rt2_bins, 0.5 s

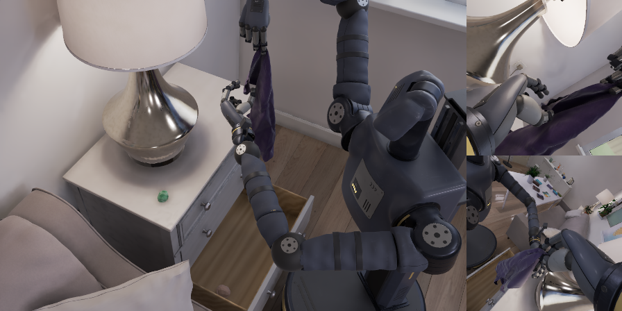R 297 -399 1178, 3 8 -100, 42 90 9, 0, tips 19 50 121, 28 57 126, 5 41 120, -10 42 56, -22 42 51. L 336 -400 1040, -68 -72 16, -73 68 -6, 35, tips 15 -22 124, 24 -72 126, 6 -72 125, -10 -40 66, -21 -39 60. Camera 692 661 2007, -19 -63 -75, -96 28 1

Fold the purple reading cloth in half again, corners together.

0 128 128 128 128 128 128 255 128 128 128 128 128 128 128 128 128 128 128 128 128 128 128 127 129 130 128 128 128 201 128 122 128 128 135 128 128 135 128 128 128 128 128 128 128
